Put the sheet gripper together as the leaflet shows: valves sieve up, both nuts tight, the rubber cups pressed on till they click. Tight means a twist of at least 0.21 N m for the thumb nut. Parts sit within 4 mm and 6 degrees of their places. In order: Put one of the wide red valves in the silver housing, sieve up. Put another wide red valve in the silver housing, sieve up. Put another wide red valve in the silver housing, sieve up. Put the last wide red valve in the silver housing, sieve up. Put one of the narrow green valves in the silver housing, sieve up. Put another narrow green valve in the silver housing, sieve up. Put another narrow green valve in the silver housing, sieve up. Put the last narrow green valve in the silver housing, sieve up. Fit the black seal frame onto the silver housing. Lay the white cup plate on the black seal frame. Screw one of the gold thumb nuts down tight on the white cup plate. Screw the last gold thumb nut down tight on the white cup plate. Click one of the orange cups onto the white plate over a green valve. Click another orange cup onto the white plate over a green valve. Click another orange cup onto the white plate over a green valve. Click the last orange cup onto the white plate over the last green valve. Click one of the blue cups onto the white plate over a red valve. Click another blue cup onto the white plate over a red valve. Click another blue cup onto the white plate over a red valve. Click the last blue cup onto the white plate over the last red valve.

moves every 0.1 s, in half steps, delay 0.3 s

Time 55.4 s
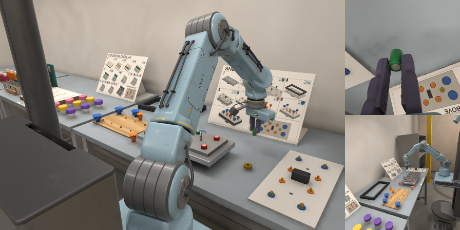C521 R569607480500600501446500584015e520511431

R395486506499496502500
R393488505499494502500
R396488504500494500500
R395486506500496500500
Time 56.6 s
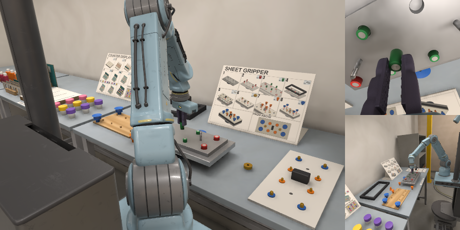C521 R502599484500600500439500579015e483497422

R496510499
R501500498
hold
hold
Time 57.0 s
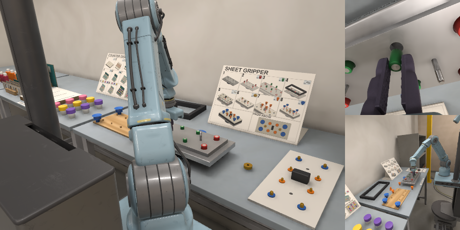C521 R489605485500600500436500577015e478499425

hold
R500504500
R502508501
R502514501
R500518500
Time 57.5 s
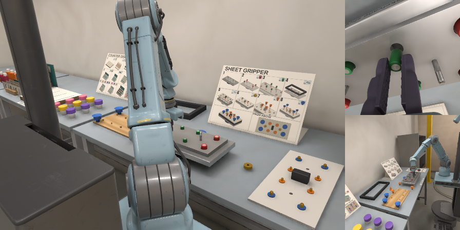C521 R489605484500600500436500577015e478499425

R500518500
R500516500
R500512500
R500508500500500500510
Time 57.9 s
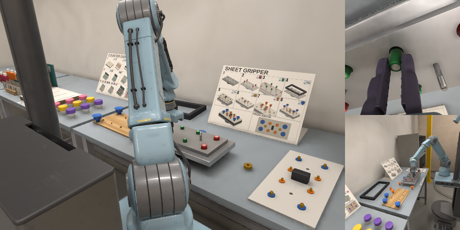C521 R489608485500600500436500577015e478501426

R499502502
R498500503
R496500502
hold
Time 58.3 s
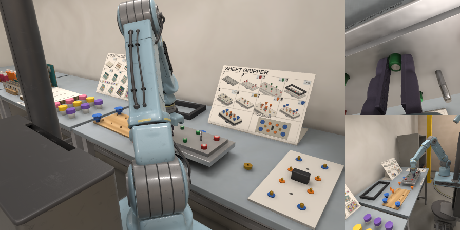C521 R489611484500600500436500577016e478502428

hold
hold
hold
hold
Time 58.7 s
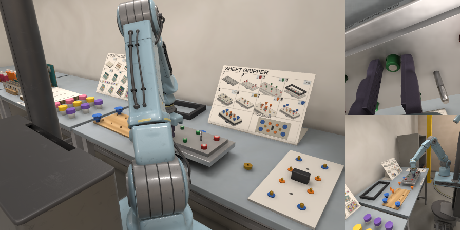C521 R489611485500600500436500577025e478502428

R508476503500510500509
R519454508500522500500
R550458519500538500500e505496496
R581478533500550500500e515514520
R598496540500548500500
R601504540500540500500
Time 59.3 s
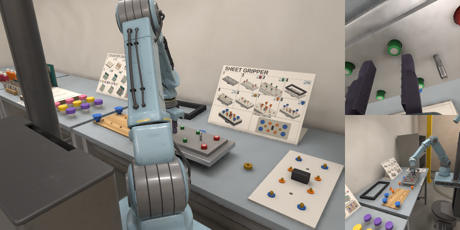C521 R491606486500600500442500582034e478500426

R600512538500534500500
R601516540500532500500
R600516538502536501500
R600516538502540501500
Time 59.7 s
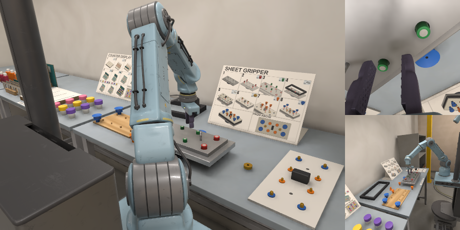C521 R513604494500600500476500597034e483505432

R600516538500542500500
R600516538500542500500
R600516538500542500500
R600516538501542498500
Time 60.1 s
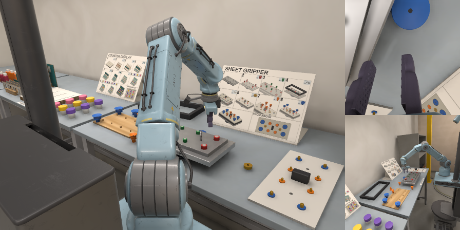C521 R532607501500600500501500600034e494515442

R600516538503542499500
R596516536502540501500
R581514531500532500500
R559512523501524498500
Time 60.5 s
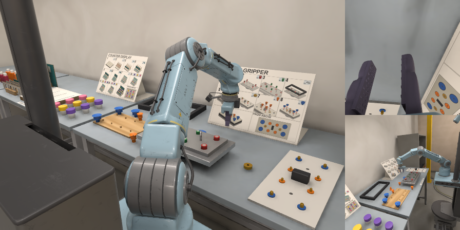C521 R557610511500600499536500593034e507530450

R532506514503514499500
hold
hold
hold
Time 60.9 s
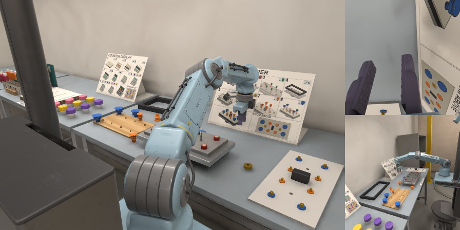C521 R572613516500600500556500583034e521547454

hold
B500504500
B500512500
B500521500
B499529500
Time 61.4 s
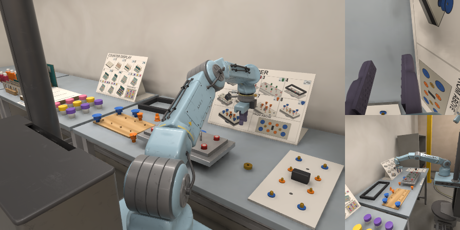C521 R573613517500600500557500582034e523548454

B499536500
B500542500
B500549500
B499555500
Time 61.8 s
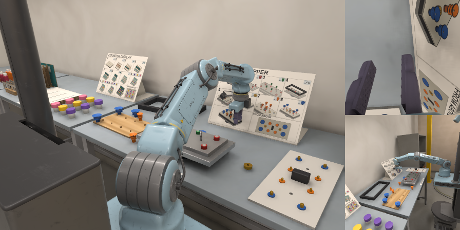C521 R566613522500600500557500582034e517548459

B499559501
B500563501
B499566500
B499568500
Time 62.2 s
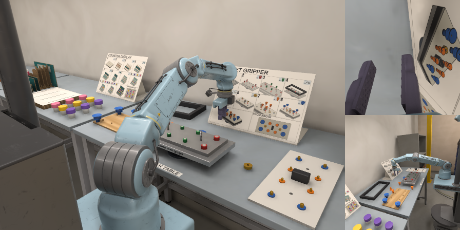C521 R551613535500600500557500582034e501548472

B500568500
B499567500
B499566500
R501498498 B500564500
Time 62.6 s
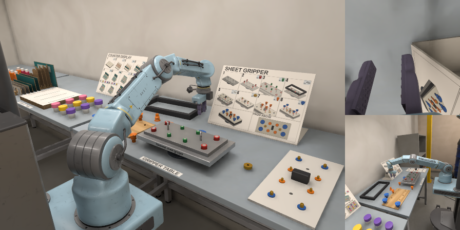C521 R528613554500600500556500583034e479548491

B499561501
B499555501
B500550500
B500544500
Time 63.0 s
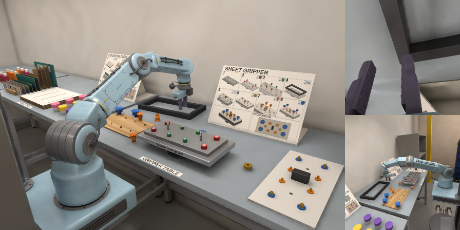C521 R506613573500600500556500583034e457548510

B499537500
B499530500
B500522500
B500513500
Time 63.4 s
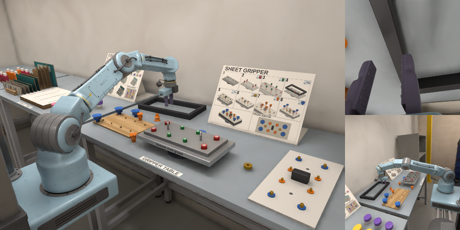C521 R489613588500600500556500583034e440548524

hold
hold
hold
hold
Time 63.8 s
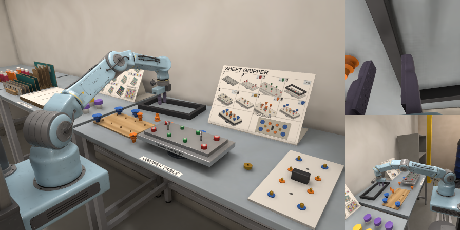C521 R481613594500600500556500583034e432548531

hold
hold
R503510499
R504520498
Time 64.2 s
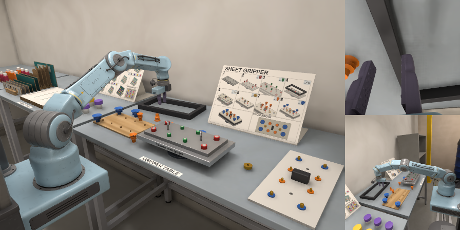C521 R482613594500600500556500583034e432548531

R504524498
R503522499
hold
R500504500
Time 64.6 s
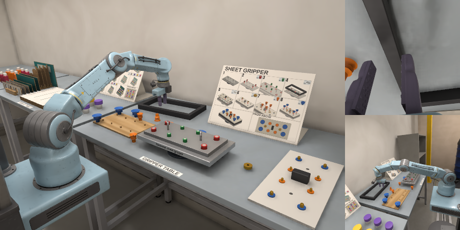C521 R482616594500600500556500583034e432549531

hold
hold
R497512501
R496526499
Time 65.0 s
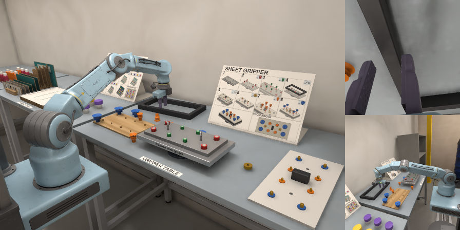C521 R482618594500600500556500583034e432550531

R497532498
R496528495
R494516494
R496504495
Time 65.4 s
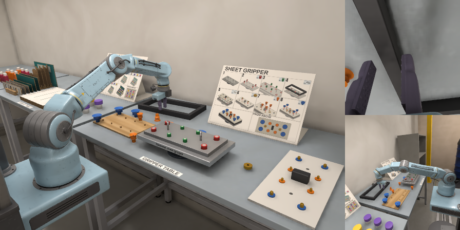C521 R482622594500600500556500583034e432551532

hold
hold
R500500500500500500478
hold
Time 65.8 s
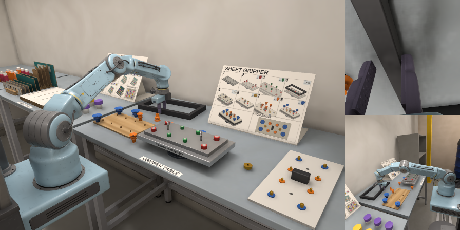C521 R481625593500600500556500583034e431551532

hold
hold
hold
hold
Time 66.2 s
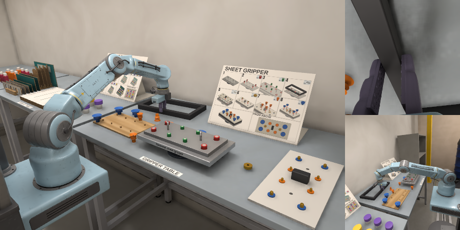C521 R481625592500600500556500583020e431551532

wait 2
R499472494500498500500
R499442487500496500500
R500418468501490498500
R500412447501484498500
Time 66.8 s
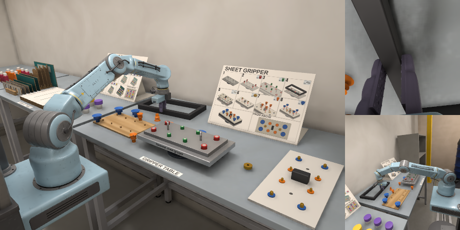C521 R481625592500600500556500583019e431551532

R502420422501480498500
R505438407500478500500
R507456401500478500500
R507464396500478500500
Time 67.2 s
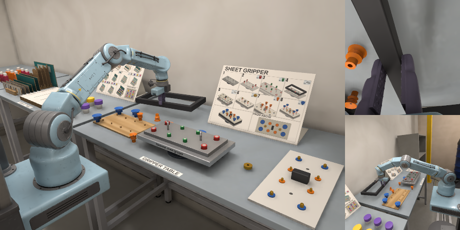C521 R481612587500600500551500586019e428536527

R508468392500478500500
R509470390501476498500
R508472392501474498500
R509476390500474500500
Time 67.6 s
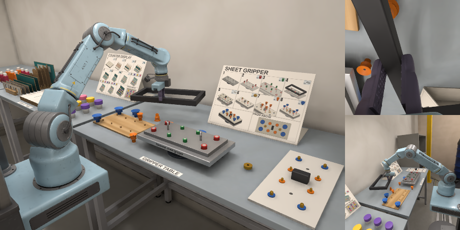C521 R481599564500600500533500594019e425516515

R513480388500476500500
R516484388500478500500
R516486390500480500500
R517490389500482500500
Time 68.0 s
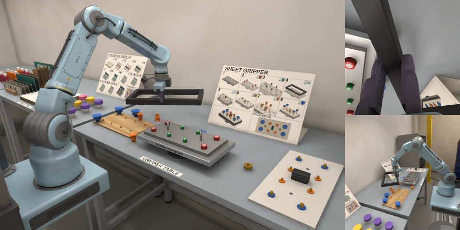C521 R483594541500600500514500599019e425502500

R517492389503484499500
R519494390503484499500
R519494390500484500500
R519496390500484500500
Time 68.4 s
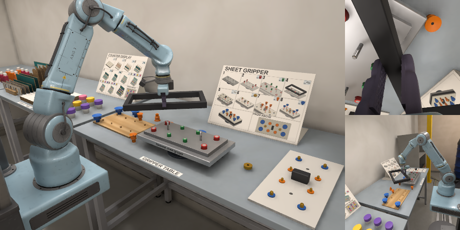C521 R486591516499600500497500600019e426494485

R520498388500484500500
R520498388500484500500
R521500391500482500500
R520500393500482500500
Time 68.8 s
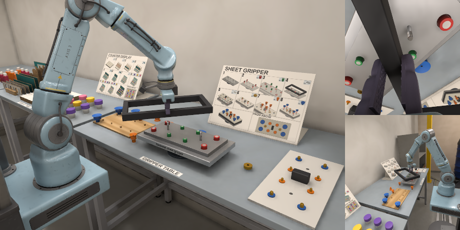C521 R490590492499600500484499599019e428489472

R519500390500484500500
R521498391501484498500
R522498389503482499500
R521498391502482501500
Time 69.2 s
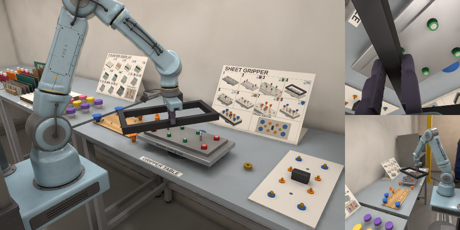C521 R494590468499600500470500595019e432487462

R521498391500482500500e529508469
R519498390500482500500
R519500390500482500500
R519500390500482500500
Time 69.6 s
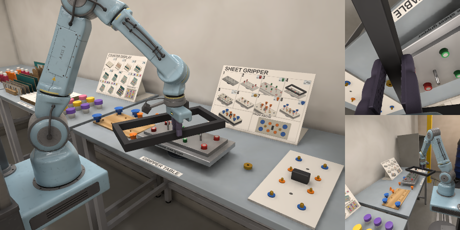C521 R498590444499600501457499590019e436487453

R519500390500482500500
R520500393500482500500
R519512394500480500500
R520528400502478501500
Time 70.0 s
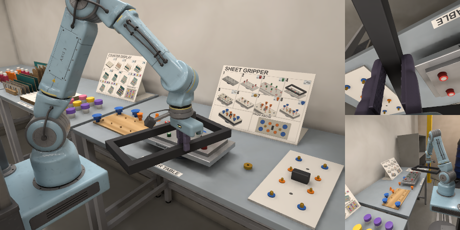C521 R502591420499600500443499582019e443490445

R516558419502480501500
R509582443500484500500
R506598470500488500500
R502598489500492500500
